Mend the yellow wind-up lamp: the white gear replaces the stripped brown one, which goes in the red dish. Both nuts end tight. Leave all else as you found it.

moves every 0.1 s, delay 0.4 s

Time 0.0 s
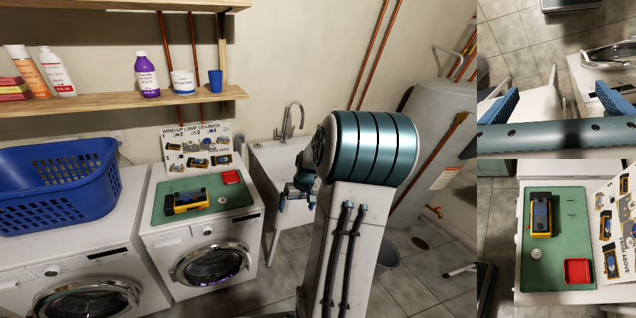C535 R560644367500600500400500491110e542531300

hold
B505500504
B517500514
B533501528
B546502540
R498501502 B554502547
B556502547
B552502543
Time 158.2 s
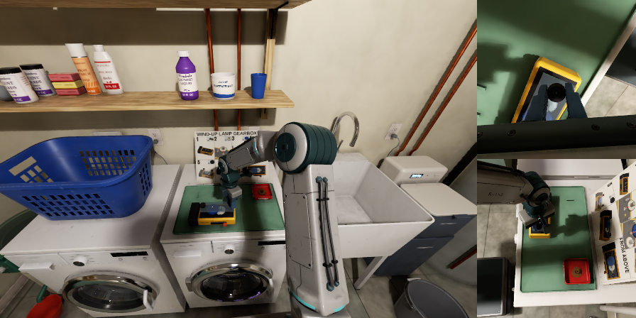C535 R495657385500600500543500410024e536546326

R499501500500562500500
R499501500500562500500
R500501500500562500500
R500501500500562500500
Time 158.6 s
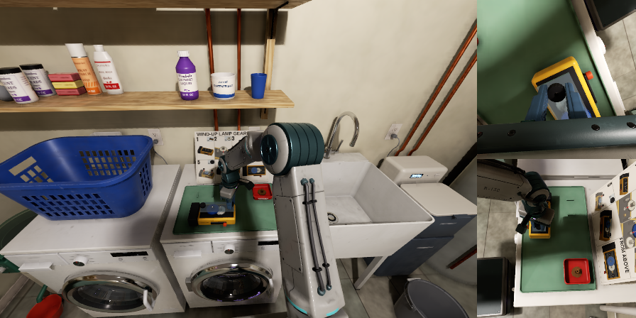C535 R495657385500600500456500410024e528545323

R500501501500562500500
R499501500500562500500
R499501500500562500500
R499501500500562500500
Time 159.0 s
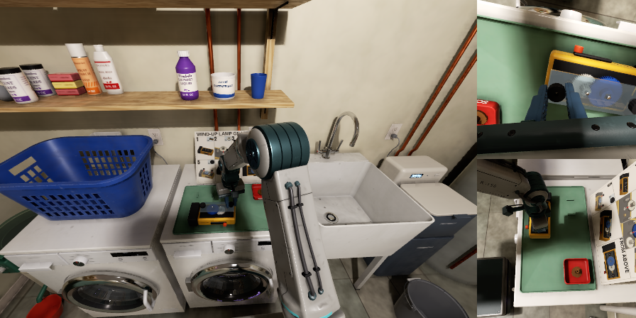C535 R495658384500600500402500479024e521544320

R499501500500562500500
R499501500500561500500
R499501500500561501500
R499501500500562501500
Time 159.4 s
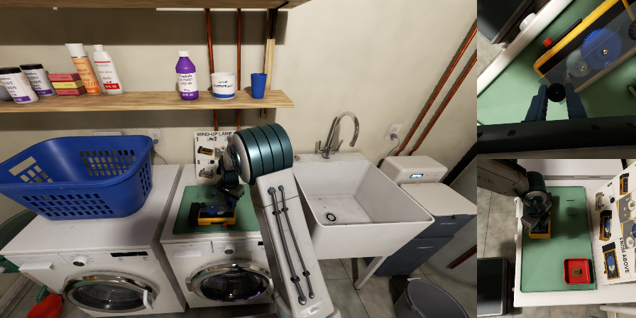C535 R495658384500600500423500564024e513544318

R499501500499562500500
R499501500500558500500
R499501500500537500500
hold
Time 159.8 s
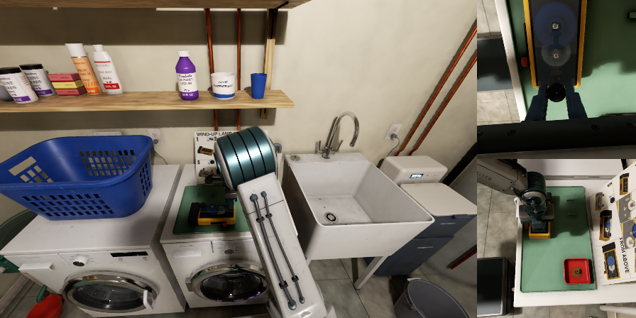C535 R495658384500600500513500599024e504545315

R499501500500502501500
hold
hold
R499501500500491500515
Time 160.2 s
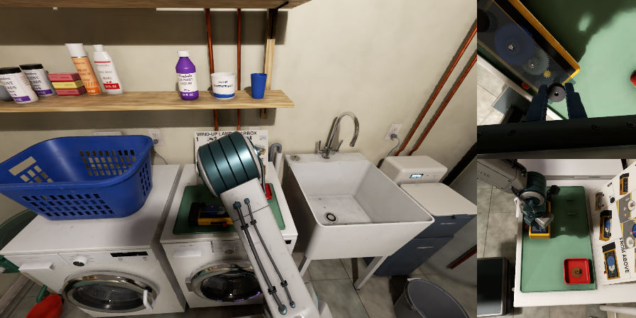C535 R495658385500600500563500578024e499547313

R499501500499480500509
R500501500500464500500
R501500500500449500500
R501499500500442500500
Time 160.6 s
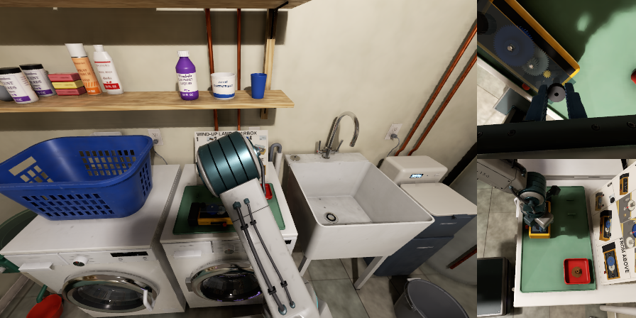C535 R495658385500600500560500580039e499547313

R501499500500441500500
R500500500500441500500
R500500500500441500500
R500500500500440500500
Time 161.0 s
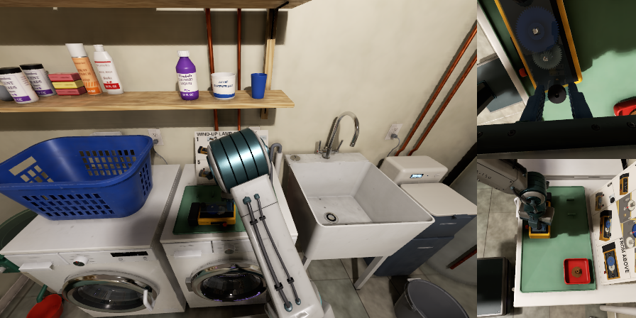C535 R495658385501600500499500600033e505545315

R501500500500440500500
R501500500500441500500
R500500500500441500500
R500500500500441500500
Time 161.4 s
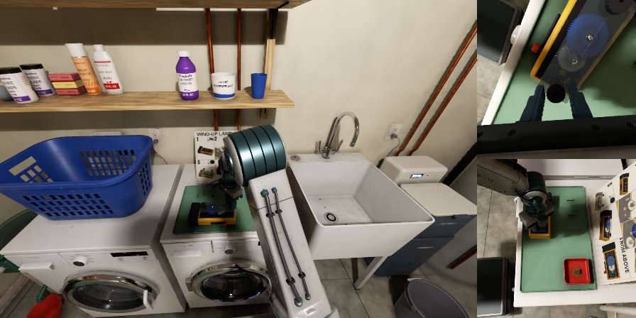C535 R495658384500600500423500564033e512544317

R500500500500441500500
R501500500500441500500
R500500500500441500500
R500500500500441499500
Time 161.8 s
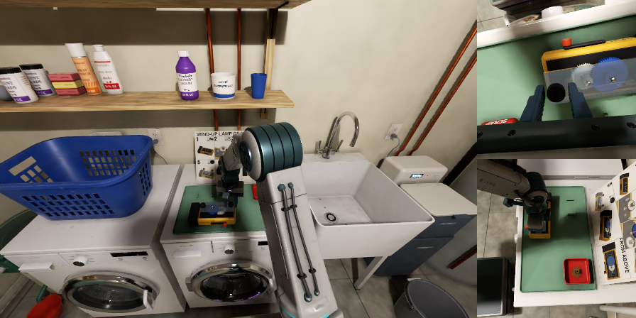C535 R495658385500600500401500484033e519544320

R500500500500441499500
R500500500500441500500
R501500500500441500500
R501500500500441500500
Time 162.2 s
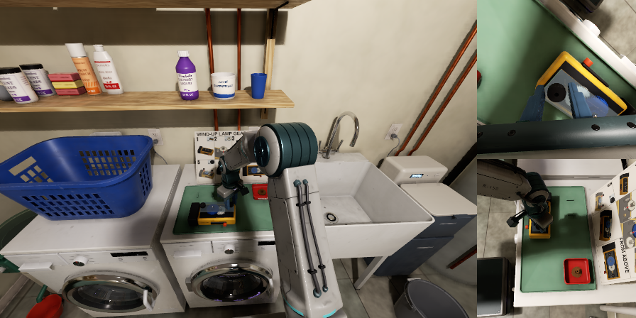C535 R495658385500600500439500421033e525544322

R500500499500441500500
R500500500500441500500
R500501500500440500500
R500501500500440500500
